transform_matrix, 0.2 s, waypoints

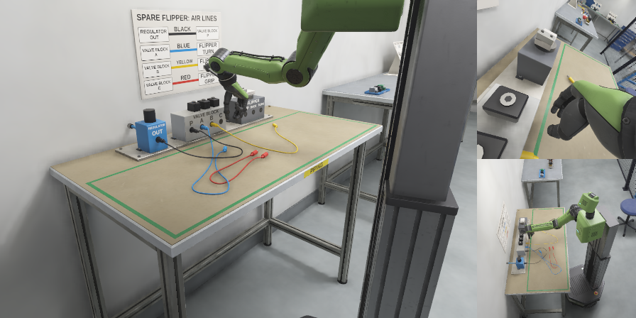R 471 -440 927, 17 12 -98, -51 -84 -19, 23, tips 15 27 125, 24 66 126, 6 65 125, -10 40 66. Base. Camera -5 714 1245, 34 -87 -37, -93 -36 -1
matrix: 0.842 -0.513 0.165 0.471 -0.534 -0.837 0.123 -0.440 0.075 -0.192 -0.979 0.927; gripper: 0.023; thumb: 0.015 0.027 0.125; index: 0.024 0.066 0.126; middle: 0.006 0.065 0.125; ring: -0.010 0.040 0.066
base: 0.000 0.000 0.000

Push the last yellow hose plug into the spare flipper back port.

matrix: 0.842 -0.513 0.166 0.470 -0.534 -0.837 0.124 -0.441 0.075 -0.193 -0.978 0.927; index: 0.024 0.065 0.126
